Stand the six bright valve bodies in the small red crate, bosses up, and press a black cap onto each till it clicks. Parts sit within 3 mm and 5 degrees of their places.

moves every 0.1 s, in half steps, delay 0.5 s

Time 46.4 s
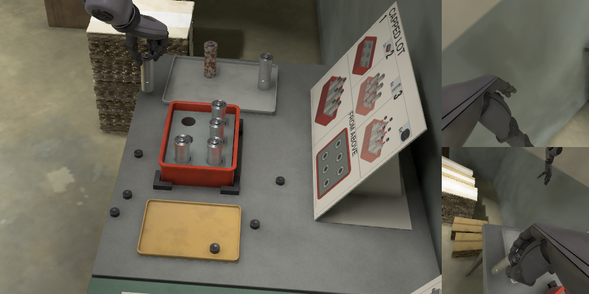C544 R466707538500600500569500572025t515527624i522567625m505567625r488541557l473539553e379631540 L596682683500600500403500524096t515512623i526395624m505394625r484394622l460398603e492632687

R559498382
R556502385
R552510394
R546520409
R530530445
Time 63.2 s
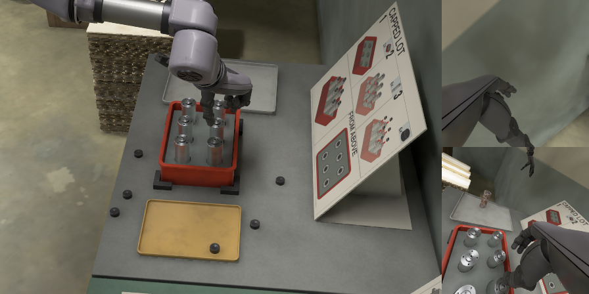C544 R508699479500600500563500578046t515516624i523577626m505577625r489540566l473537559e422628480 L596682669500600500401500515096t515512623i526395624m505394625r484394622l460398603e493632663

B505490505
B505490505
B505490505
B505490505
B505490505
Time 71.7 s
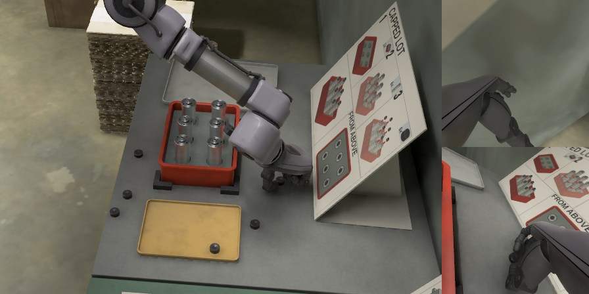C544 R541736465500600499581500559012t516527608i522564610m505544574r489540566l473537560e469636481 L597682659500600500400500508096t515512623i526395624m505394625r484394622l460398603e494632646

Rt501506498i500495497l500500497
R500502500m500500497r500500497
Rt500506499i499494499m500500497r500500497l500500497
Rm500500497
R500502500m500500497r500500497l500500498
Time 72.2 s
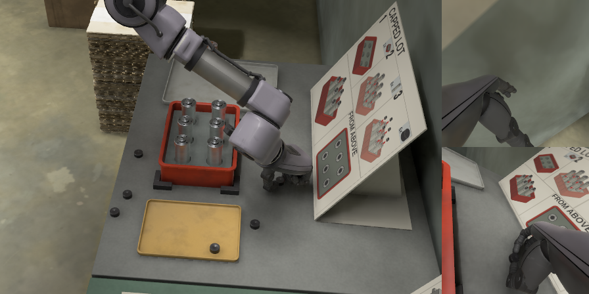C544 R541736465500600499581500559009t516528608i522560610m505544574r489540566l473537560e470636481 L597682659500600500400500508096t515512623i526395624m505394625r484394622l460398603e494632646

Rt502507498m500500497r500500497l500500498
Rm500500497l500501498
Rm500500497r500501497l500501498
hold
R499500502t502506498m500501498l500501498
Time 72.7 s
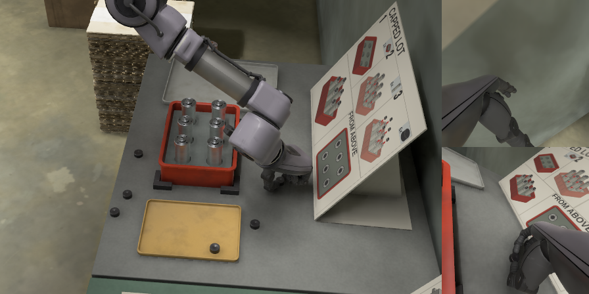C544 R542736465500600499581500559007t515530608i522559609m505544569r489540561l473537556e470636481 L597682659500600500400500508096t515512623i526395624m505394625r484394622l460398603e494632646

Rm500501498r500501499
hold
R500502500
Ri500494497r500501499l500501499
hold
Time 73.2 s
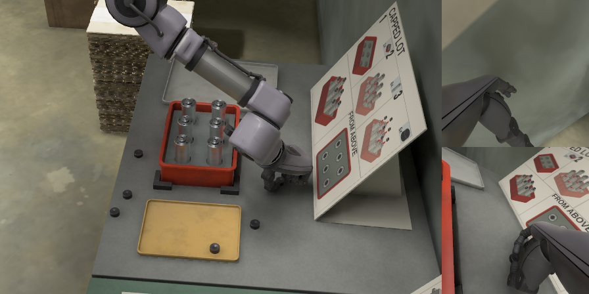C544 R542736465500600500581500559006t515530608i522559609m505544565r488541557l473538553e470636481 L597682659500600500400500508096t515512623i526395624m505394625r484394622l460398603e494632646

R498500499
R498492499
R498478499
R498456499
R494436499
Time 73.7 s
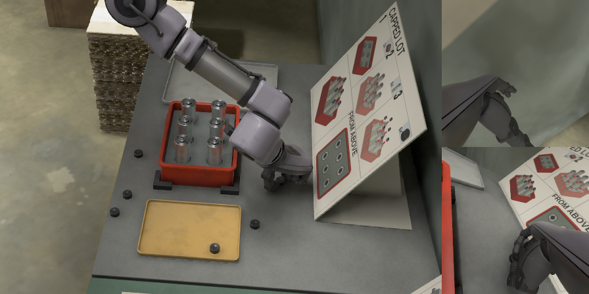C544 R542736466500600499581500559007t515530608i522558609m505545563r488543556l472539551e470636481 L597682659500600500400500508096t515512623i526395624m505394625r484394622l460398603e494632646

R482410501
R466396503
R441404505
R418430508
R394460513
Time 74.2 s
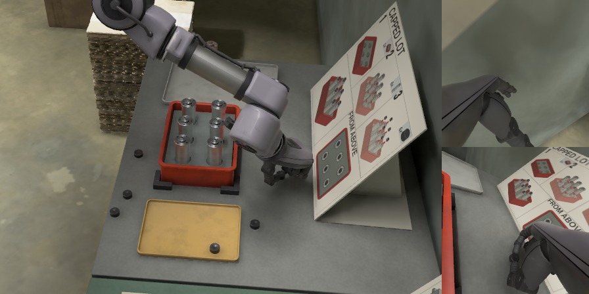C544 R541730466500600499581500559007t515530608i522558609m505545563r488543555l472540551e464638480 L597682659500600500400500509096t515512623i526395624m505394625r484394622l460398603e494632646

R385486514
R395502512
R416508508
R453512504
R480516502
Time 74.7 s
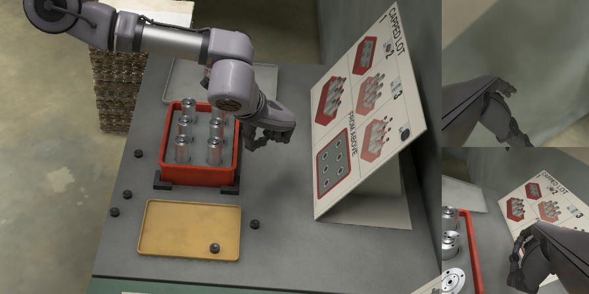C544 R527708467500600499581501559007t515530608i522558609m505545563r488543555l472540551e438636472 L597682659500600500400500509096t515512623i526395624m505394625r484394622l460398603e494631646

R495512502
hold
hold
hold
hold
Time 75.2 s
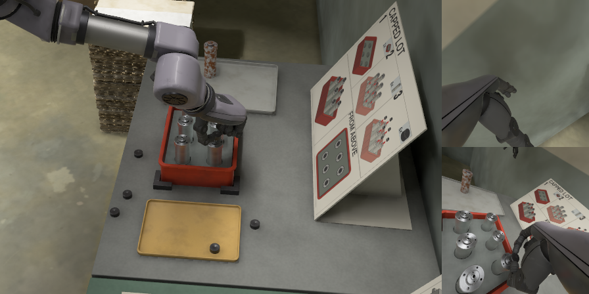C544 R507709470501600499581500559007t515530608i522558609m505545563r488543555l472540551e416627466 L597682659500600500400500508096t515512623i526395624m505394625r484394622l460398603e494631646

R501502498
R503504499
R502506501
hold
R500506500
R501508498
R500510500
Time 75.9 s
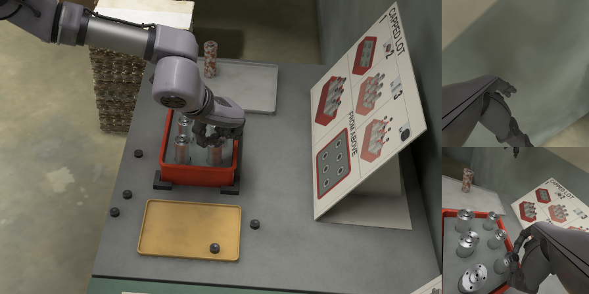C544 R507710470500600499581500559007t515530608i522558609m505545563r488543555l472540551e417627467 L597682659500600500400500508096t515512623i526395624m505394625r484394622l460398603e494632646

R500510500
hold
hold
R497500501
R497494501
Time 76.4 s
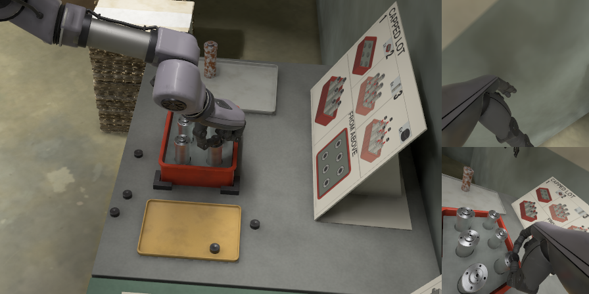C544 R507712470500600500581500559007t515530608i522558609m505545563r488543555l472540551e417628468 L597682659500600500400500508096t515512623i526395624m505394625r484394622l460398603e494632646

hold
hold
hold
Rt501503499i500497498
R501498498500504500500t500499500i500499500
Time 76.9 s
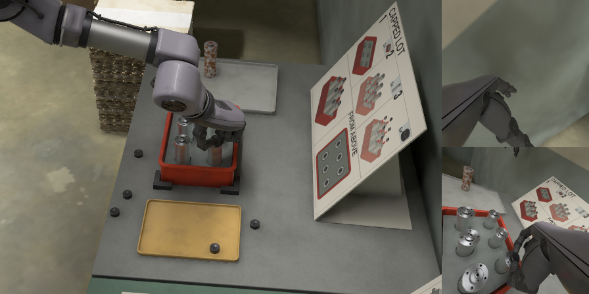C544 R507712470500600499581500559007t515530607i522558609m505545563r488543555l472540551e417629468 L597682659500600500400500508096t515512623i526395624m505394625r484394622l460398603e494632646

Ri500501500
R500498500500504500500t500499500
R499486497i500501500
R497476492t500499500i500501500
R486472466t500495500i500505500m500500501r500500501
R476478440t500494501i501508500m500499505r500498505l500499504
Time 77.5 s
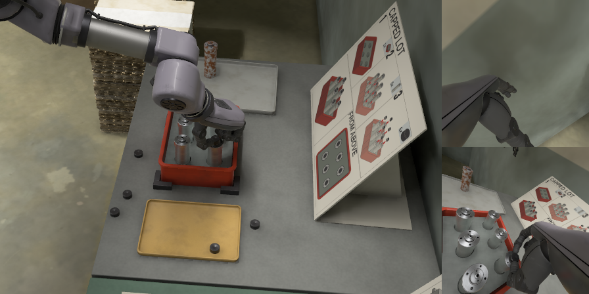C544 R507711470500600499582500557008t515529608i522559610m505545563r488543555l472540551e417628468 L597682659500600500400500508096t515512623i526395624m505394625r484394622l460398603e494632646

R464486411500502500500t501496500m500498507r500497506l500499505
R455496398500504500500t501500500m500498508r500497507l500499506
R439500400502506501500t500501500m500500506r500499506l500499505
R425500411502508501500m500501504l500499504
R416500438500508500500
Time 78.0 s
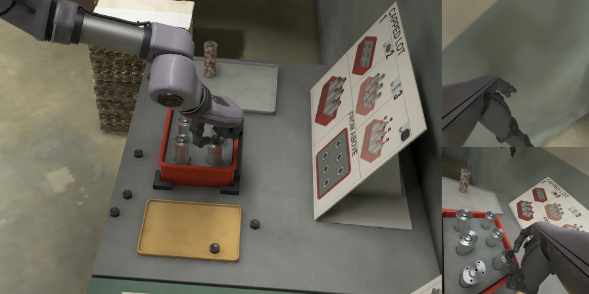C544 R505707466500600499583500556013t515526608i522563610m505545563r488543556l472540551e415624463 L597682660500600500400500508096t515512623i526395624m505394625r484394622l460398603e494632646

R411500464500506500500r500500501
R410502486500506500500m500500501
R409504498502506501500
R409510509502506501500
R418532513502506501500
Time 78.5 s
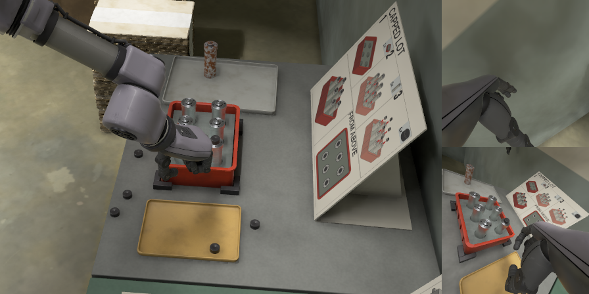C544 R489706442500600500585500552017t515524608i523568610m505544573r489540565l473538559e415602442 L597682659500600500400500509096t515512623i526395624m505394625r484394622l460398603e494631646

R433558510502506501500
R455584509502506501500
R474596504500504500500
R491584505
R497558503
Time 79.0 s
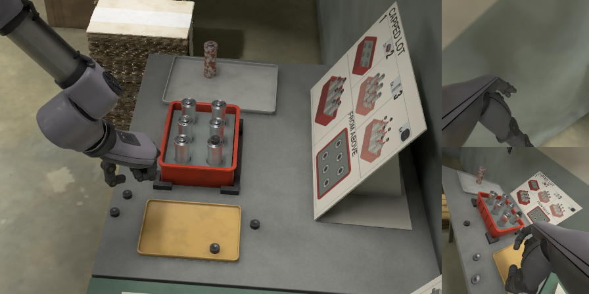C544 R464709440500600499588500547017t515524608i523568610m505544574r489540566l473538559e413587435 L597682659500600500400500508096t515512623i526395624m505394625r484394622l460398603e494631646

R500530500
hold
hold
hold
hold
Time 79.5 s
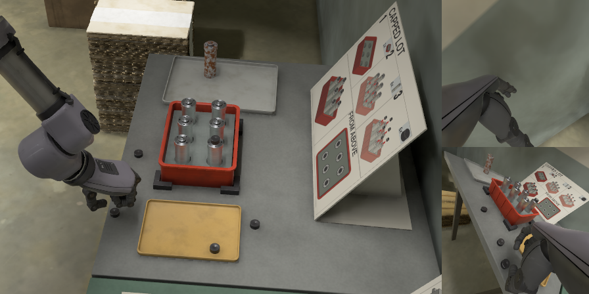C544 R458728442501600500590499545017t515524608i523568610m505544574r489540566l473538559e407607450 L597682660500600500400500508096t515512623i526395624m505394625r484394622l460398603e494632646

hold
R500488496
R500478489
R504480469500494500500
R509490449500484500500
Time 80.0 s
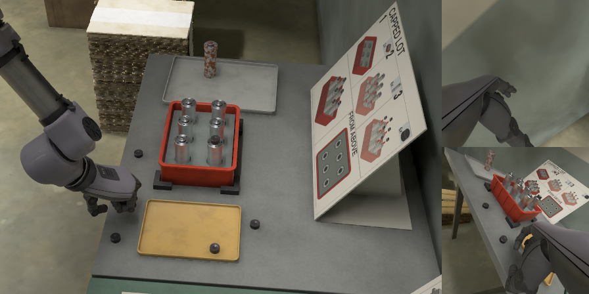C544 R458730442500600500590500545017t515524608i523568610m505544574r489540566l473538559e408611453 L597682659500600500400500508096t515512623i526395624m505394625r484394622l460398603e494632646

R513498434502478501500
R513506434500476500500
R509514454500484500500
R503520482
R498516495
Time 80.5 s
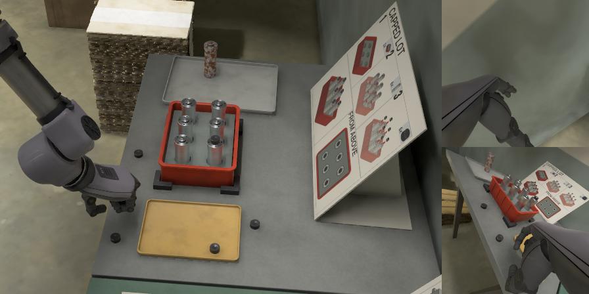C544 R458727436500600499587500549017t515524608i523568610m505544574r489540566l473538559e410608449 L597682659500600500400500508096t515512623i526395624m505394625r484394622l460398603e494632646

hold
hold
hold
R501514498
R501528498500498500500
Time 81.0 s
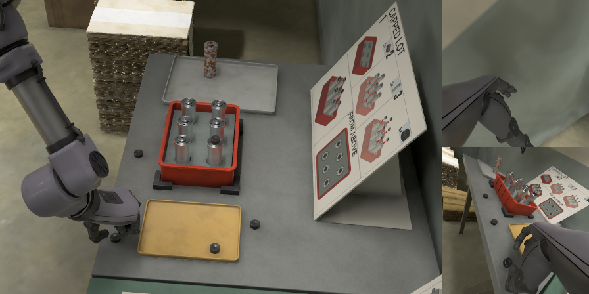C544 R460730426500600500581500558017t515524608i523568610m505544574r489540566l473538559e421614449 L597682659500600500400500508096t515512623i526395624m505394625r484394622l460398603e494632646

R502532501
R502524501
R498514499
hold
hold
Rt500502500i500498500
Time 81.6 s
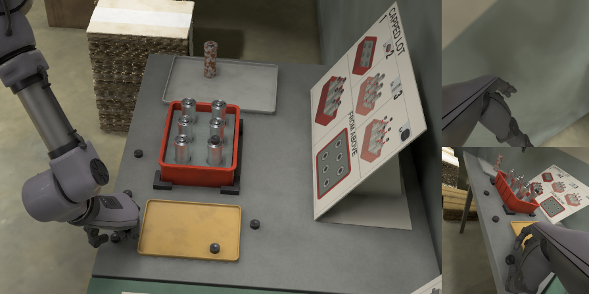C544 R460733426500600500581500559017t515524608i523568610m505544574r489540566l473538559e425618451 L597682659500600500400500508096t515512623i526395624m505394625r484394622l460398603e494632646

Rt500505500i499495500
hold
Ri499495500
R500502500i499495500
Rt500501500i499495500
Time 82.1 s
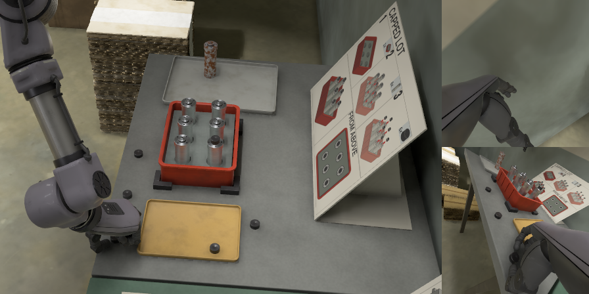C544 R460736426500600500581500559017t515524608i523568610m505544574r489540566l473538559e431622453 L597682659500600500400500508096t515512623i526395624m505394625r484394622l460398603e494632646

Rt500498500i500499500
Rt501501499i500498499m500500499r500500499
Rt501504498i500497497m500500497r500500497l500500497
R500500500t501506498i500495497
Rm500500497r500500497
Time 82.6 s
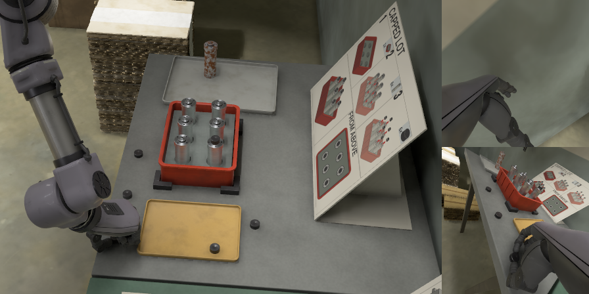C544 R460736426500600500581500559009t515529608i522561610m505544574r489540566l473538559e431622453 L597682659500600500400500508096t515512623i526395624m505394625r484394622l460398603e494632646

R500500500t500506498i499494498m500500497r500500497l500500498
R500502500m500500497l500500498
Rt501506499m500500497r500500497l500500498
R502502501m500500497r500501497l500501498
hold
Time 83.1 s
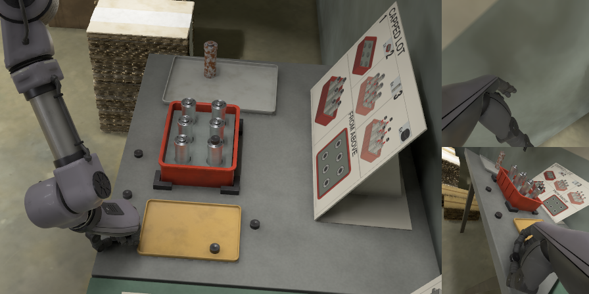C544 R460736426500600500581500559008t516529607i522560608m505544571r489540563l473538557e431622453 L597682659500600500400500508096t515512623i526395624m505394625r484394622l460398603e494632646

Rm500500497r500501498l500501498
R500502500
Rm500500497r500501498l500501498
hold
hold
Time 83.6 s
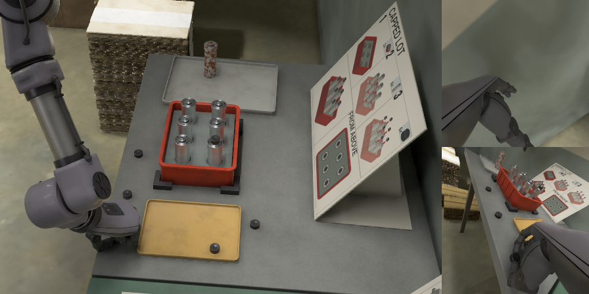C544 R460736426500600500581500559007t515530607i522560609m505544566r488541558l473539553e431622453 L597682659500600500400500508096t515512623i526395624m505394625r484394622l460398603e494632646

R500500500
hold
hold
R500490500
R500476500
R500452500
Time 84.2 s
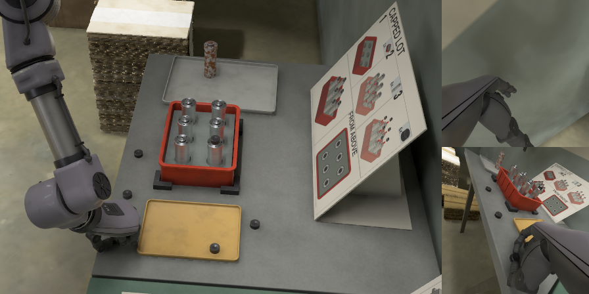C544 R460736426500600500581500559007t515530608i522560609m505544563r488542556l472540551e432622453 L597682659500600500400500508096t515512623i526395624m505394625r484394622l460398603e494632646

R506428507
R515404520m500501500r500501500
R527392540t501506498
R543402566
R554428586
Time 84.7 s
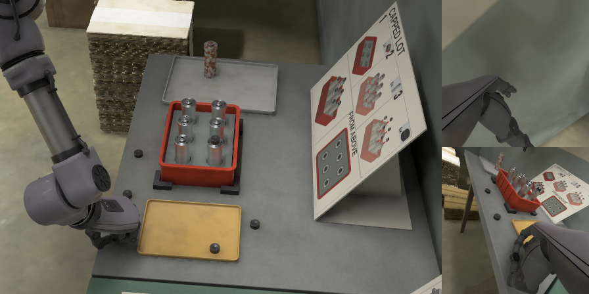C544 R460731426500600500581500559007t515530608i522560609m505544563r488542556l472540551e423617450 L597682659500600500400500509096t515512623i526395624m505394625r484394622l460398603e494632646

R554460588502500501500
R549482580
R546494574t501502500i500496499
R553498579t501503499i500496498
R557500585t501504499i500495498
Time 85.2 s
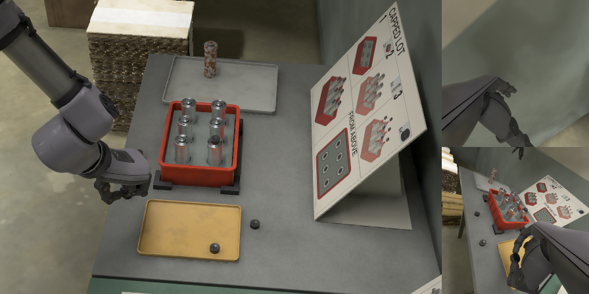C544 R467709435500600499581501559007t515530608i522560609m505545563r488543556l472540551e414592437 L597682659500600500400500509096t515512623i526395624m505394625r484394622l460398603e494631646

R559506586499502497500t501505498
R550512576t501506498i499494497
R538518558t501504498i500496498
R523520534t501502499i500497499m500500501r500500501
R506518511m500499502r500499502l500500501
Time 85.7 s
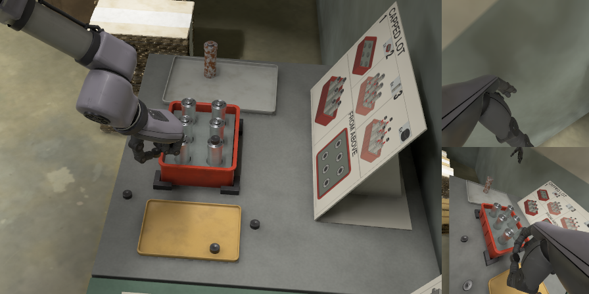C544 R480705456499600500581501559008t515530608i522560609m505545563r488543556l472540551e409595441 L597682659500600500400500508096t515512623i526395624m505394625r484394622l460398603e494632646

R500510500m500499503l500499502
Rr500499502
hold
hold
R501502503
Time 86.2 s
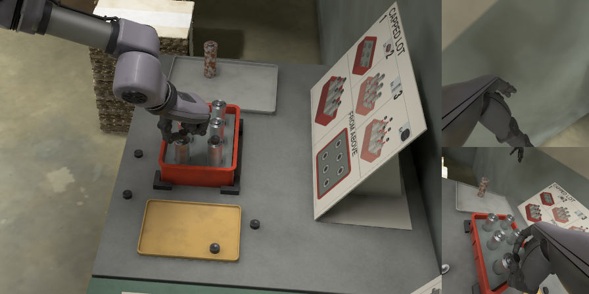C544 R490709471500600500581500559008t515529608i522559610m505545563r488543556l472540551e404616461 L597682660500600500400500508096t515512623i526395624m505394625r484394622l460398603e494632646

R503504503
R501506503
R500506500
R500508500
R500508500
R500508500
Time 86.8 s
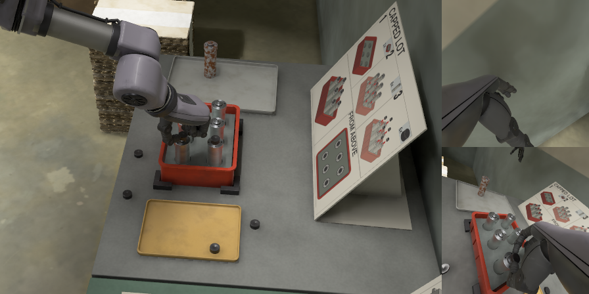C544 R490710471500600500581500559007t515529608i522559610m505544566r488542559l473539553e405618463 L597682659500600500400500508096t515512623i526395624m505394625r484394622l460398603e494632646

R500510500m500500501r500500501
Rt501504499i500497498m500501500r500501500
Rm500500499r500501499l500501499
R498500499t501505500i500496499m500501498r500501498
R500494500t501506499m500500497r500500498l500501498
